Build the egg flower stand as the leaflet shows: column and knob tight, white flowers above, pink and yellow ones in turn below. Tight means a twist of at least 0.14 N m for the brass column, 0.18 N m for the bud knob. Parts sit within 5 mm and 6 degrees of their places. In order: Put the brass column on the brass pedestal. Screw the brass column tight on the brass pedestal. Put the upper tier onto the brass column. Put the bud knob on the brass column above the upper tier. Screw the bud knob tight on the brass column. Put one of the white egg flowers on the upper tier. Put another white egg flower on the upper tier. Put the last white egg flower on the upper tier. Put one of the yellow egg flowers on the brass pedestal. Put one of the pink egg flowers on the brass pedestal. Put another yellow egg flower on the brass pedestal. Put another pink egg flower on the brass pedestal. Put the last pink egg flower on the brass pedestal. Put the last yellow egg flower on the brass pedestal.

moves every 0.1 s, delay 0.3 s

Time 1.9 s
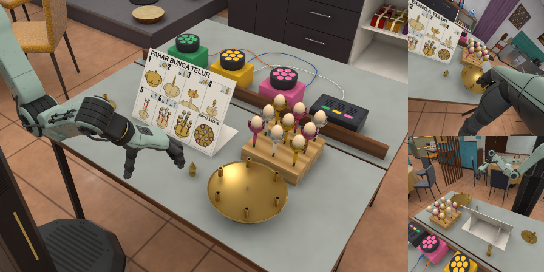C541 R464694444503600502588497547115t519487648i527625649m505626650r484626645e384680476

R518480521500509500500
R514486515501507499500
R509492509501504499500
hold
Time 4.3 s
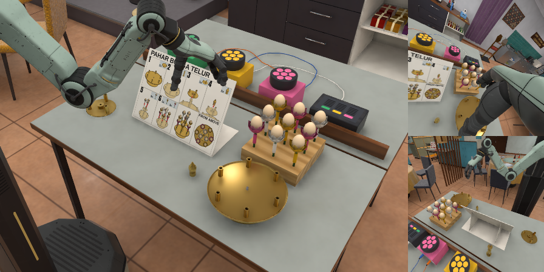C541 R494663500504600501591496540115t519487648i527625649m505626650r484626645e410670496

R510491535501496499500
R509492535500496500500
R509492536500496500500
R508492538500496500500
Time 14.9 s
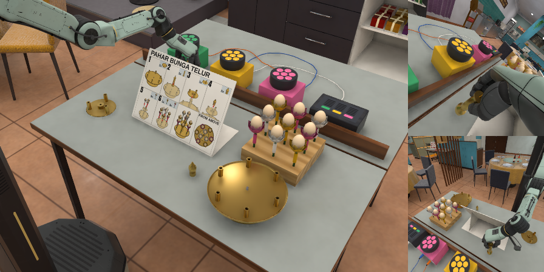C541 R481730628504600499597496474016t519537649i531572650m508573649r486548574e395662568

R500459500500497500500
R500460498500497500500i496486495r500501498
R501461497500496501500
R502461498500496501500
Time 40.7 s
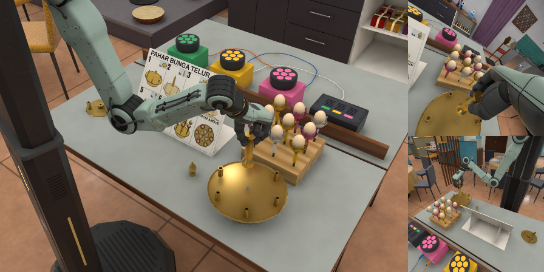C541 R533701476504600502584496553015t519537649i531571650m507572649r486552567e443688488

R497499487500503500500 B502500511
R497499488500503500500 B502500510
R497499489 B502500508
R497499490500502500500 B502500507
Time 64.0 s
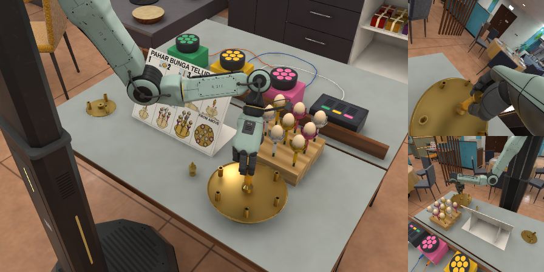C541 R535722469499600496468496405019t519535649i530574650m508573650r486552567e455673504

Rt500499500m500501500
Rt500496500i500504500m500504500
Rt501493500i500507500m500510500r500498505
Rt501491500i500510500m500515499r500497507
Rt501492500i500510500m500512500r500497509
Rt500496500m500506500r500499507
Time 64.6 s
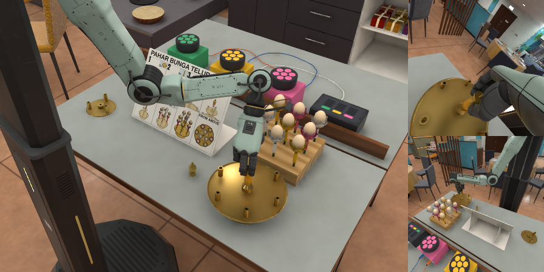C541 R536722469499600496468496405024t518533649i530576650m508575650r486552567e456673504

Rm500501500r500499505
Rm500499500r500500503
Rr500500502
R500500500500498500500
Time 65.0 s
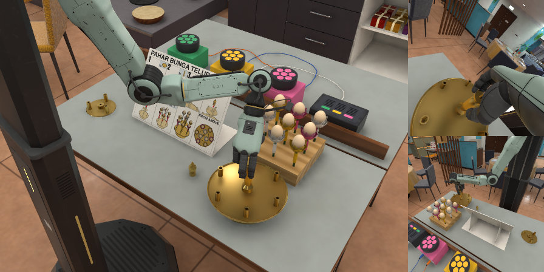C541 R536722469498600496468496405045t519524649i530588650m508590650r486549576e456673504

R499500500500490500500
R499500500500480500500
R499500501500470500500
R499499501500463500500
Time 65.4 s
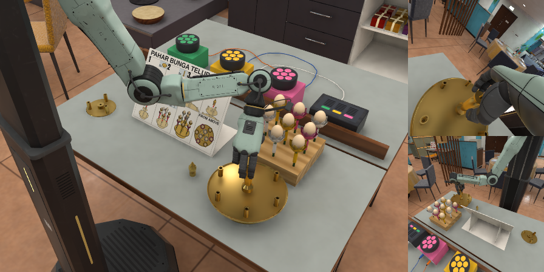C541 R536722469499600496469496405046t519524649i530588650m508589650r486549579e455673504

R499500500500461499500
R500500499500461499500
R500500499500463499500
R500500500500465499500
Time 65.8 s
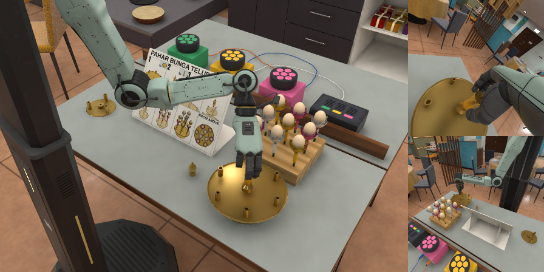C541 R535722469499600496511496401046t519524649i530589650m508589650r486549579e443678504

R499500500500468499500
R499500500500469499500
R500500500501470499500
R500501499501471499500
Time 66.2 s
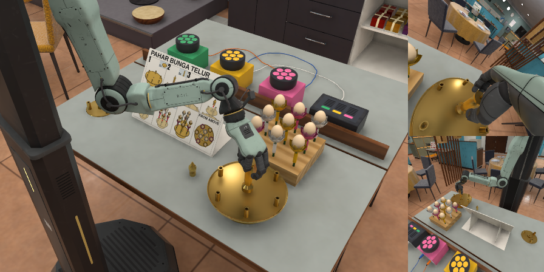C541 R535722469501600497563496422046t519524649i530589650m508589650r486549579e430682504

R500500499500471499500
R500500499500471500500
R500500500501471500500
R500500500501470500500
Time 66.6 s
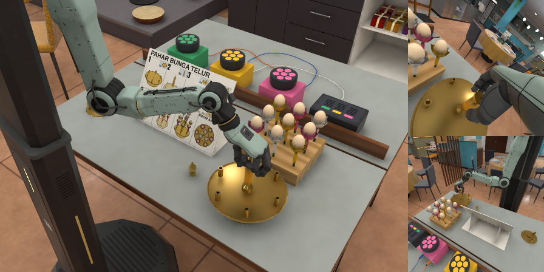C541 R534722469503600498591496458046t519524649i530589650m508589650r486549579e425682502

R500500499501469500500
R500500499501467500500
R500500499500466500500
R500500499500464500500
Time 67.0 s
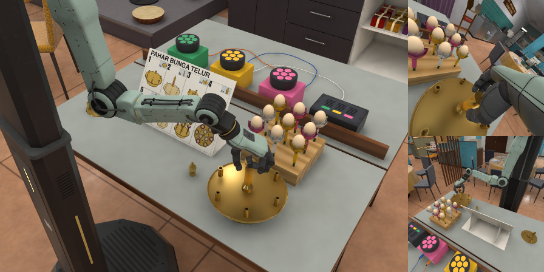C541 R534722469504600499600496502046t519524649i530589650m508589650r486549579e428682499

R500500500501462501500
R500500500501461501500
R500499500500460501500
R500499499500459501500
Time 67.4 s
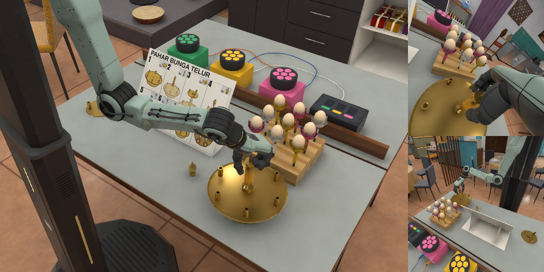C541 R534723468504600501585496552046t519524649i530589650m508589650r486549579e437679492

R500500500501460501500
R500500501501468502500
R500499501500477502500
R499499500500488501500
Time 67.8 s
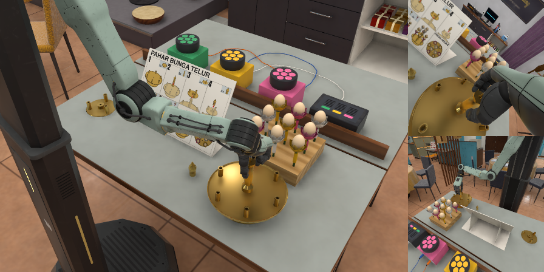C541 R534723467503600503540496591046t519524649i530589650m508589650r486549579e452672482

hold
hold
hold
Rt500503500i500498500m500498500
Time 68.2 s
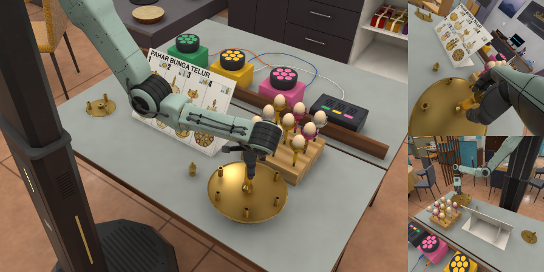C541 R535723467501600504505496600046t519524649i530589650m508589650r486549579e462665478

Rt500506500i500495500m500495500
Rm500495500
Rt500506500i500495500m500495500
Rt500505500i500495500m500495500
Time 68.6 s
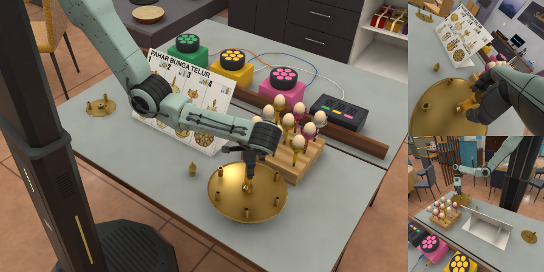C541 R534723467501600504505496600045t519524649i530588650m508588650r486549579e462665478

Rt500505500i500495500m500495500
Rt500505500i500495500m500495500
Rt500505500i500495500m500495500
Rt500505500i500495500m500495500
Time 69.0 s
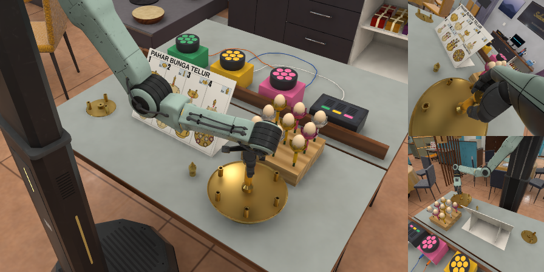C541 R534723467500600504505496600031t519531649i530582650m508582650r486549579e462665478

Rt500500499i500495500m500495500
Ri500494500m500495500
Rt500504499i500498499m500499499
Rt501509499i500498499m500499499r500500499
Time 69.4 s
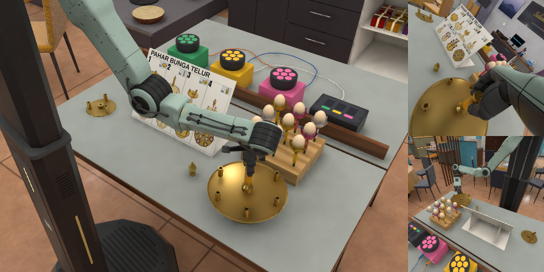C541 R534723467500600504505496600021t520536649i530576650m508576650r486549579e462665478

Rt501512498i499498499m500498499r500500496
Ri499497499m500497499
R500500500500505500500i499496499r500500496
R500500500500512500500r500500497
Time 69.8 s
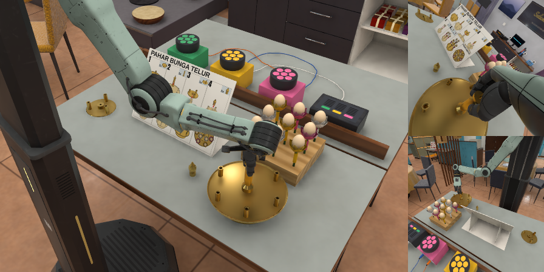C541 R534723467500600504505496600019t519536649i531574650m508574650r486549579e462665478

R500500500500520500500t501508498r500500497
R500500500500526500500r500501497
R500500500500528500500
R500500501499528500500r500501497
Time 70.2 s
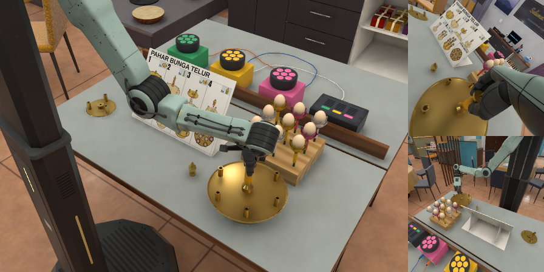C541 R534723467501600504514496599018t519537649i531575650m508574650r486549574e460666479

R500500501499528499500
R500500501500528499500r500501497
R500500500500528499500
R501500500500527500500
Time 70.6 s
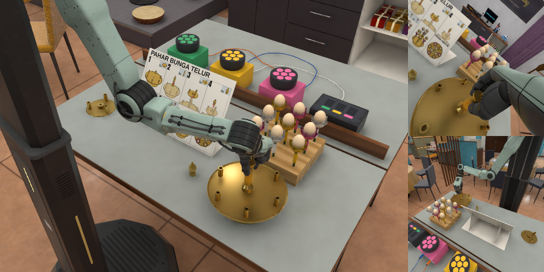C541 R534723467501600503552496585018t519537649i531575650m508574650r486550571e450673484

R501500501500527500500t502509498r500501499
R500500501499528499500
R500499501499528499500
R500500501500528500500
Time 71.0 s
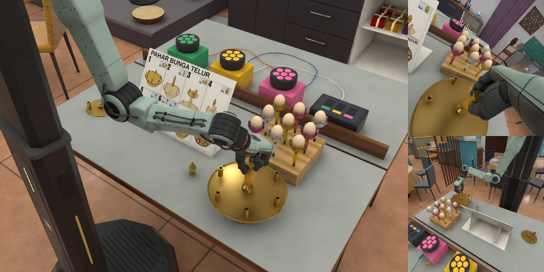C541 R534723468503600503583496556018t519537649i531574650m508574650r486551568e439678490

R501500501500528500500
R501500501499527500500
R500500501499527500500
R501500501499528500500
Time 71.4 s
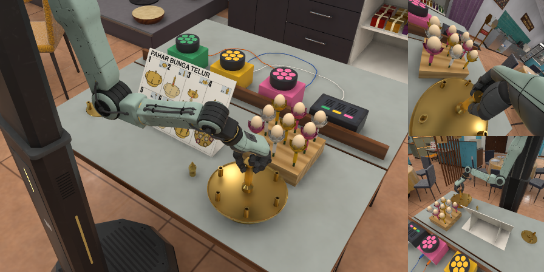C541 R534723468504600501599496516018t519537649i531574650m508573650r486552568e430681497

R501500501499528500500
R501500501500528500500
R501500501500528500500
R501500501499528500500
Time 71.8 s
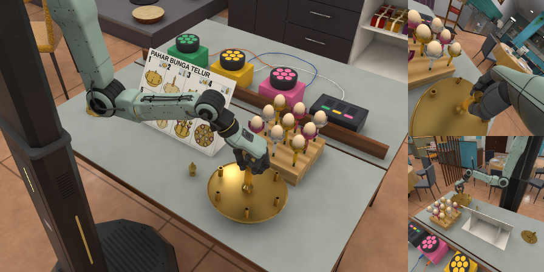C541 R534723469504600499597496474018t519536649i531574650m508573650r486552568e425682501

R501500501499528501500
R502500502500528501500
R502500501500528501500
R502500501500528501500
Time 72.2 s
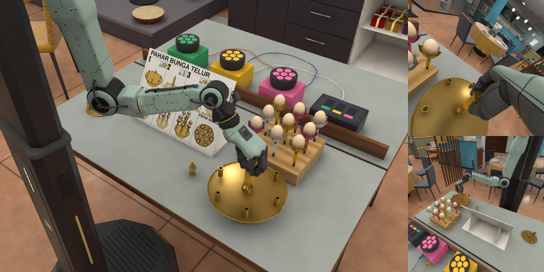C541 R534723469504600498577496436018t518537649i531574650m508573650r486552568e426682503

R502500501499528501500t505509498
R501499500499527501500
R501499500500527501500
R502500500500528501500
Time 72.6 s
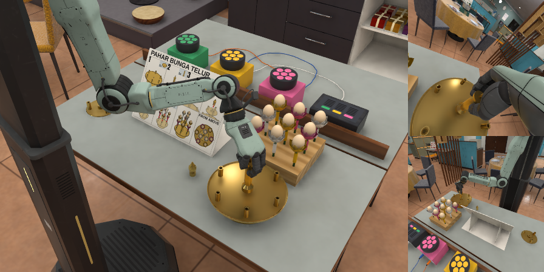C541 R535723469502600497544496410018t518537649i531574650m508574650r486552568e433681504

R502500500500529501500
R501499500500528501500
R501499500501522501500
R502499499501516502500
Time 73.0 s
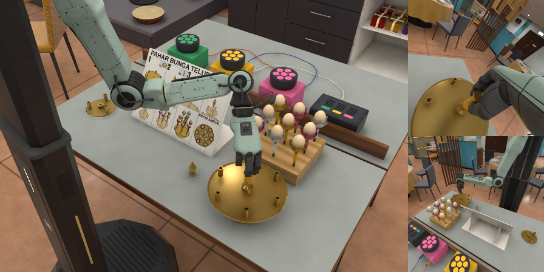C541 R535723469501600496503496400018t519537649i531574650m508574650r486552568e444678504

R501499499500508502500
R501499500500502501500
hold
hold
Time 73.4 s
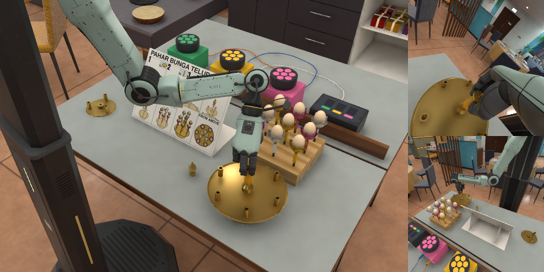C541 R535723469499600496470496405018t519537649i531574650m508574650r486552568e455674504

Rt502507499
Rt501502500i500499500m500499500
Rt500499500i500501500m500501500
hold
Rt500499500i500501500m500501500
R500500500i500502500m500501500
Rt500497500i500504500m500503500
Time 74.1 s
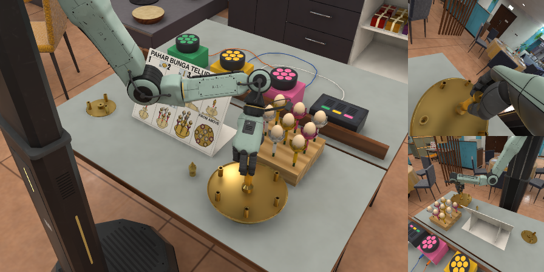C541 R535722469499600496468496405020t520535649i531575650m508575650r486552568e456673504

Rt500494500i500507500m500507500r500499503
Rt500492500i500509500m500509500r500498507
Rt500491500i500510500m500510500r500497508
Rt500494499r500498508
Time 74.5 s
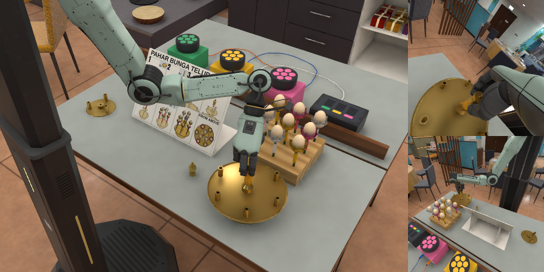C541 R536722469498600496468496405025t520533649i531577650m508577650r486552568e456673504

Rr500499505
Rr500500503
Rr500500502
R500500500500499500500
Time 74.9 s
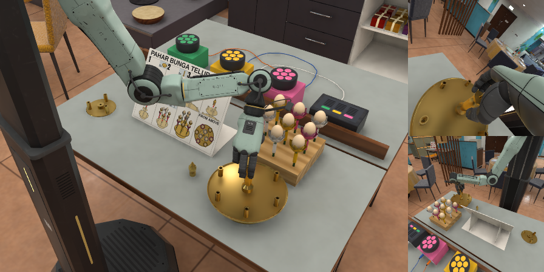C541 R536722469498600496468496405045t519524649i531588650m508588650r486548577e456673504

R500500500500492500500
R499500500500482500500
R498501500500472500500
R499500500500464499500
R499500500500461499500
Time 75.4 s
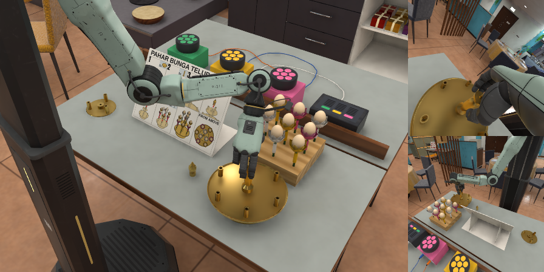C541 R536722469499600496473496404046t519524648i531589650m508589650r486548580e454674504

R499500500500461499500
R500500499500463499500
R500500499500465499500
R500500500500466499500
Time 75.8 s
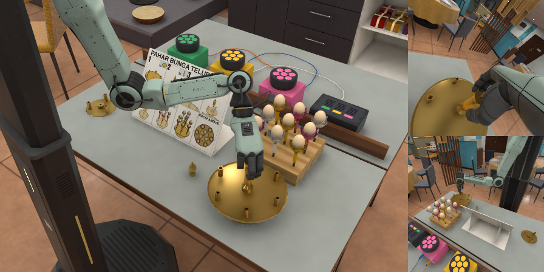C541 R535722469500600496523496403046t519524648i531589650m508589650r486548580e440679504

R499500500500468499500
R499500500500470499500
R500500500500471499500
R501500500501471500500
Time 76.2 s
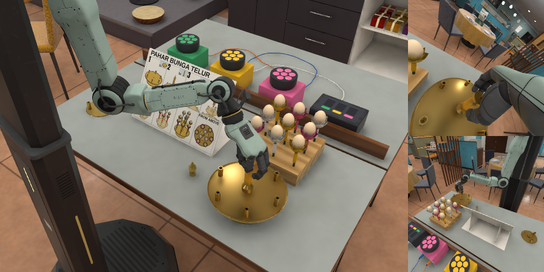C541 R535723469502600497570496429046t519524648i531589650m508589650r486548580e428682503

R501500500501471500500
R500500500501471500500
R500500499500470500500
R500500499500469500500
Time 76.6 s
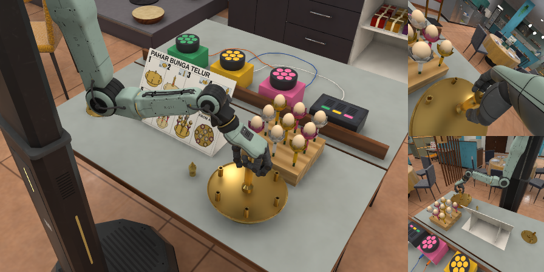C541 R534723469503600498594496467046t519524648i531589650m508589650r486548580e425682502

R500500499501468500500
R500500499501467500500
R501500499501465500500
R501500500501462501500
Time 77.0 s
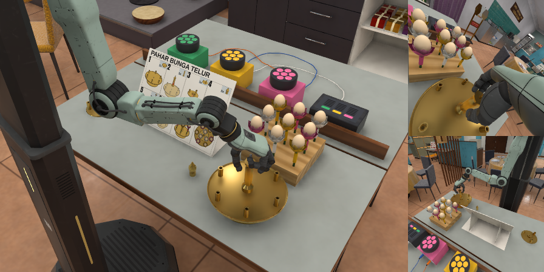C541 R534723469504600499599496512046t519524648i531589650m508589650r486548580e429681498

R500500500500460501500
R500499500500460501500
R500499499501460501500
R499499499501460501500
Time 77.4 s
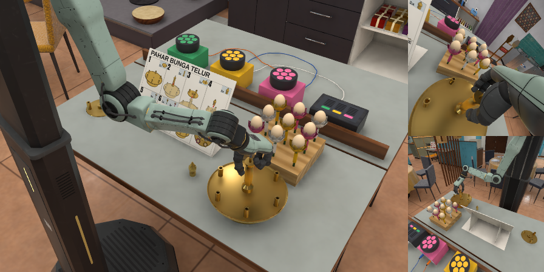C541 R534723468504600502579496561046t519524648i531589650m508589650r486548580e440678490

R499499500500466501500
R500499500500475501500
R500499500500485501500
hold
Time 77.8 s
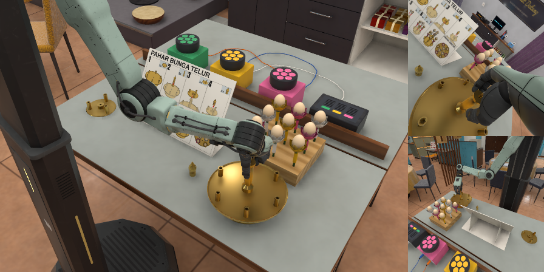C541 R534723467503600504529496596046t519524648i531589650m508589650r486548580e455670481

R499500501
hold
Rt500501500i500498499m500498499
Rt500504500i500494499m500494499
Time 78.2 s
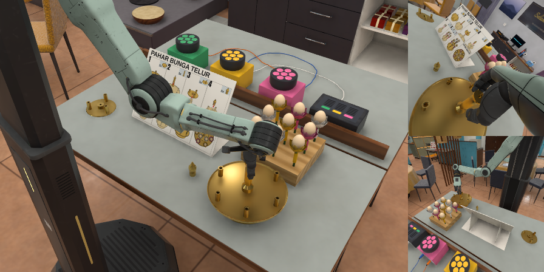C541 R535722467501600504504496600046t519524648i531589650m508589650r486548580e462665478

Rt500505500i500495500m500494500
hold
Rt500504500i500497500m500495500
Rt500503500i500495500m500495500
